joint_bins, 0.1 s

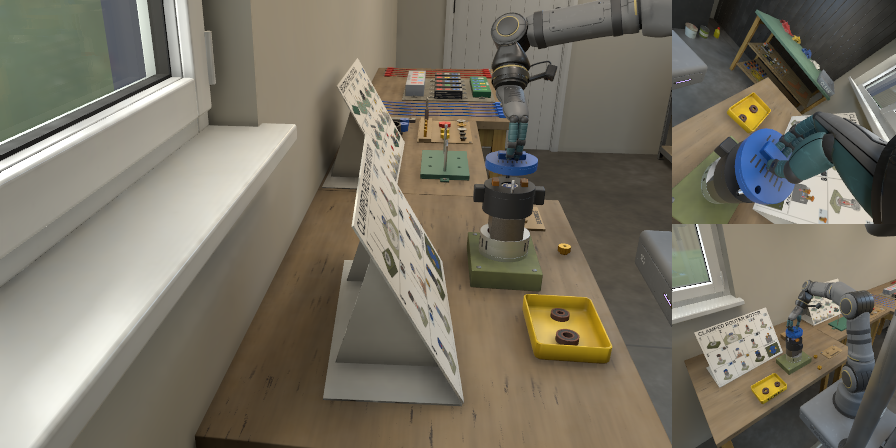R joints 22 15 9 88 34 88 -109, 444 1 234, 0 0 -100, -1 100 0, 13, tips 14 26 104, 17 51 105, 4 51 105. Torso joints 574. Base. Camera 573 1120 575, 16 -90 -40, -99 -17 -1

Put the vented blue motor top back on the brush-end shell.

128 128 128 128 128 128 128 0 128 128 128 128 128 128 128 128 128 128 128 128 128
